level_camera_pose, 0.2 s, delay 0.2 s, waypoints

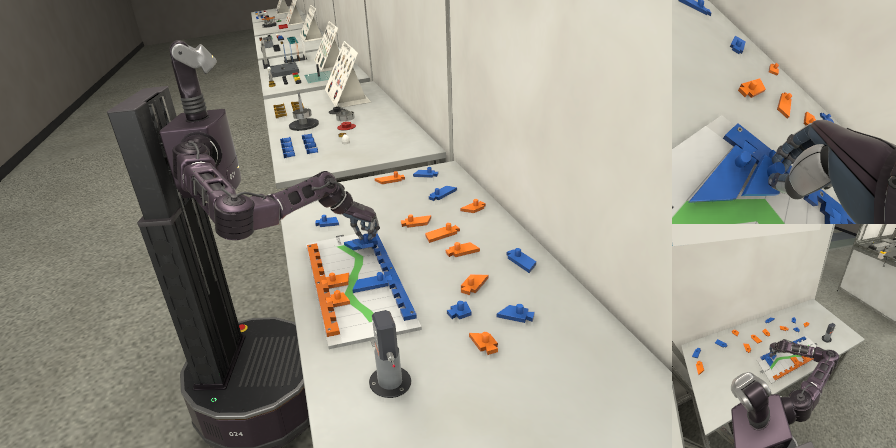R -11 720 1247, 1 100 1, 99 -1 11, 9, tips 13 27 104, 21 49 105, 6 48 106, -8 34 48, -17 32 45. Base. Camera 773, -6 47 88, 99 13 0
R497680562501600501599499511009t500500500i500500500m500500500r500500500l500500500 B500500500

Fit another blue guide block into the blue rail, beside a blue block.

R497680562501600501599499512000t501509498i499495498m500496498
